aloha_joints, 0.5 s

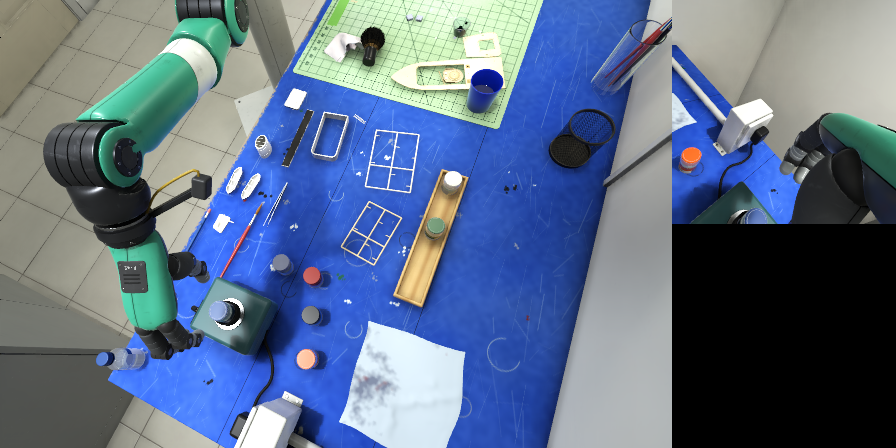R joints 27 30 85 2 -78 -2, 730 -305 964, 0 0 -100, 91 -42 0, 70, tips 21 13 153, 30 103 155, 6 103 155. Camera 903 -72 1513, -36 3 -93, 36 93 -11
[0.476, 0.529, 1.484, 0.029, -1.368, -0.042, 0.59, 0.021, 0.013, 0.153, 0.030, 0.103, 0.155, 0.006, 0.103, 0.155]

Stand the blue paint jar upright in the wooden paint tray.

[0.474, 0.512, 1.454, 0.028, -1.321, -0.041, 0.49, 0.021, 0.019, 0.153, 0.030, 0.100, 0.154, 0.006, 0.100, 0.154]
